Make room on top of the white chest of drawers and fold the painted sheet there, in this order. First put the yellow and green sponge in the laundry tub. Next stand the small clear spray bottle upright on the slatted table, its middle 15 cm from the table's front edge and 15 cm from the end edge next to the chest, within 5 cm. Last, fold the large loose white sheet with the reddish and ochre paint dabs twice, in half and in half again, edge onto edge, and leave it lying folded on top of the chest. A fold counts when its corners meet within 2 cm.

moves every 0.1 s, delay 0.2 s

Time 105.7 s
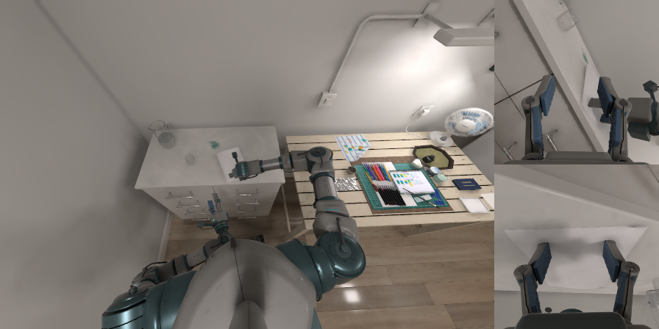C557 R488711365481590540409499459067e572633337 L458701324463509592549417528055e408692237 E485558

R509500501500486500500 L497501498502499495500
R509501501500485500500 L497502498503500494500e496497500
R508500501499484500500 L497502498503500494500
R508500501499484500500 L496502497503499494500
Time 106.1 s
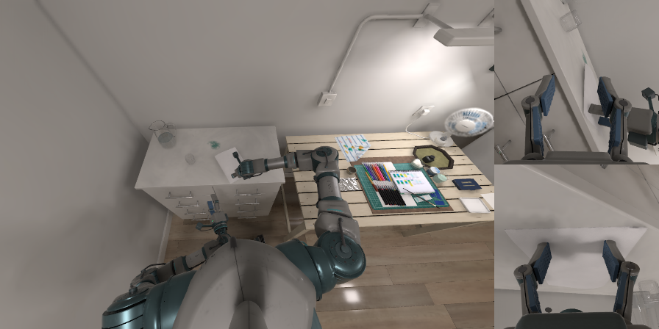C557 R490711366474590536417499444066e577632336 L457702323462509592542413525055e407692235 E485558

R507500501500484500500 L495502497503499494500
R507500500500484500500 L496502498504500494500
R506500500500484500500e505491500 L496503498504500493500
R505500500500484500500 L496503497503499493500
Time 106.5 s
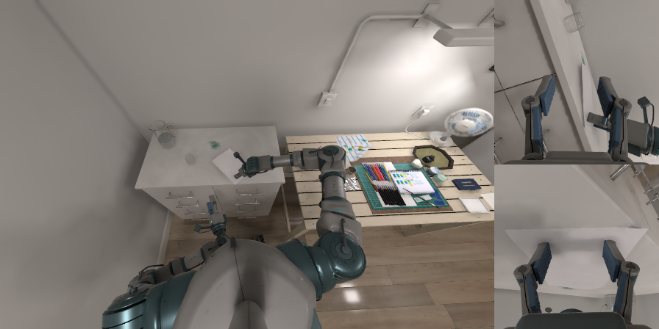C557 R493711366466590529433499426066e582629335 L455704322462508592534408521055e406691234 E485558

R504500500500484500500 L496503497503499494500
R503500500500484499500 L496502497503500494500
R502500500500484499500 L495502497503500494500
R502500499500484500500 L495502498503499493500
